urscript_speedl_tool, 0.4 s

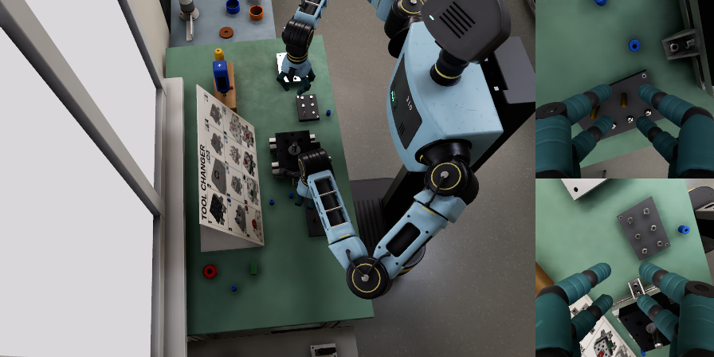R 61 1106 819, -1 100 -1, 93 0 -38, 26, tips 19 -21 131, 19 21 131, -19 21 131, -19 -21 131. L 94 1187 475, 0 100 0, 33 0 94, 24, tips 19 20 131, 19 -20 131, -19 -20 131, -19 20 131. Base. Camera 2106, -2 91 41, 100 2 0

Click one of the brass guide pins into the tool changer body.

speedl(in_tool([0.066, -0.015, -0.001, 0.02, -0.01, -0.42]), a=5) # right
rq_move(195) # right
set_thumb([0.000, 0.000, 0.000]) # right
set_index([0.000, 0.000, 0.000]) # right
set_middle([0.000, 0.000, 0.000]) # right
set_ring([0.000, 0.000, 0.000]) # right
speedl(in_tool([0.000, 0.000, 0.000, 0.00, 0.00, 0.00]), a=5) # left
rq_move(200) # left
set_thumb([0.000, 0.000, 0.000]) # left
set_index([0.000, 0.000, 0.000]) # left
set_middle([0.000, 0.000, 0.000]) # left
set_ring([0.000, 0.000, 0.000]) # left
set_base([0.000, 0.000, 0.000])
